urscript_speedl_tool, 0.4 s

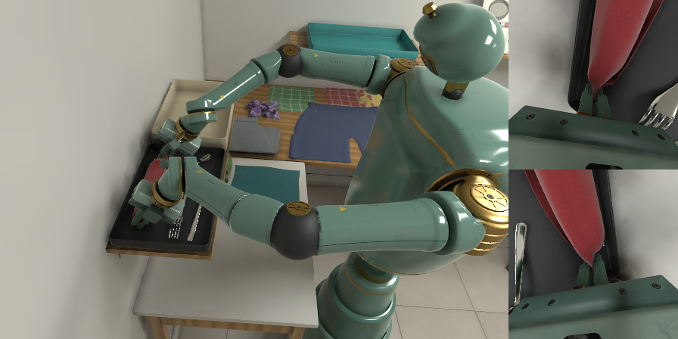R -233 685 778, -59 81 2, -81 -59 4, 4. L -244 682 537, -59 81 3, 81 59 -4, 6. Base. Camera 1028, 4 68 73, 100 -5 0

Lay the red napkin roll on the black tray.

speedl(in_tool([0.000, 0.010, -0.015, 0.03, -0.02, -0.01]), a=5) # right
rq_move(178) # right
speedl(in_tool([-0.002, -0.008, -0.012, -0.03, 0.00, 0.00]), a=5) # left
rq_move(178) # left
set_base([0.000, 0.000, 0.000])
